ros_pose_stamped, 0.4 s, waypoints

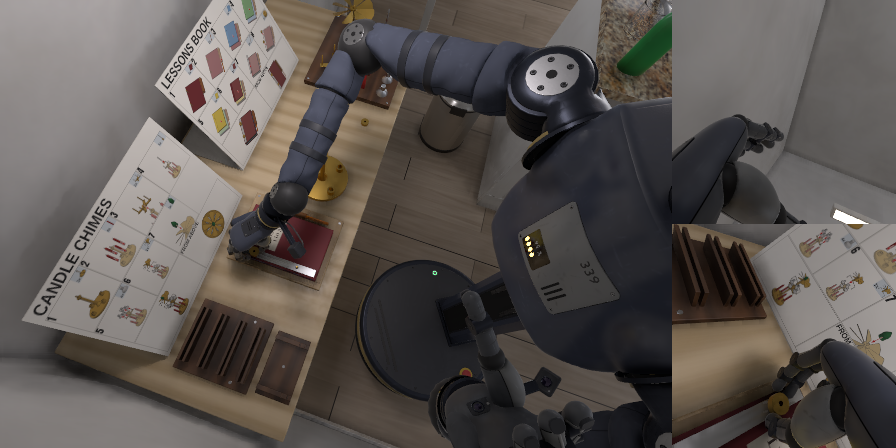R 554 -220 51, 0 0 -100, 99 16 0, 23, tips 15 28 124, 24 65 125, 6 66 125, -10 40 66, -21 39 59. L 319 82 620, 16 -70 70, -3 -71 -70, 96, tips 15 12 123, 21 -106 124, 4 -106 125, -13 -107 122, -28 -104 102. Camera 462 65 898, -12 -35 -93, -98 20 6
right_pose: {position: {x: 0.5543, y: -0.2204, z: 0.0513}, orientation: {x: 0.647, y: 0.763, z: 0.000, w: 0.002}}
right_gripper: {position: 0.0227}
right_thumb: {thumb_x: 0.0149, thumb_y: 0.0281, thumb_z: 0.1242}
right_index: {index_x: 0.0236, index_y: 0.0655, index_z: 0.1252}
right_middle: {middle_x: 0.0062, middle_y: 0.0660, middle_z: 0.1249}
right_ring: {ring_x: -0.0100, ring_y: 0.0404, ring_z: 0.0658}
right_little: {little_x: -0.0215, little_y: 0.0387, little_z: 0.0595}
left_pose: {position: {x: 0.3188, y: 0.0823, z: 0.6199}, orientation: {x: -0.082, y: 0.379, z: -0.921, w: 0.016}}
left_gripper: {position: 0.0960}
left_thumb: {thumb_x: 0.0151, thumb_y: 0.0120, thumb_z: 0.1231}
left_index: {index_x: 0.0211, index_y: -0.1056, index_z: 0.1242}
left_middle: {middle_x: 0.0040, middle_y: -0.1062, middle_z: 0.1253}
left_ring: {ring_x: -0.0126, ring_y: -0.1069, ring_z: 0.1215}
left_little: {little_x: -0.0281, little_y: -0.1044, little_z: 0.1022}

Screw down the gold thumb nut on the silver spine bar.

right_pose: {position: {x: 0.5552, y: -0.2209, z: 0.0516}, orientation: {x: 0.650, y: 0.760, z: 0.002, w: 0.002}}
right_gripper: {position: 0.0000}
right_thumb: {thumb_x: 0.0170, thumb_y: 0.0487, thumb_z: 0.1179}
right_index: {index_x: 0.0225, index_y: 0.0548, index_z: 0.1227}
right_middle: {middle_x: 0.0062, middle_y: 0.0551, middle_z: 0.1217}
right_ring: {ring_x: -0.0100, ring_y: 0.0404, ring_z: 0.0610}
right_little: {little_x: -0.0205, little_y: 0.0393, little_z: 0.0564}
left_pose: {position: {x: 0.3191, y: 0.0819, z: 0.6198}, orientation: {x: -0.084, y: 0.379, z: -0.921, w: 0.020}}
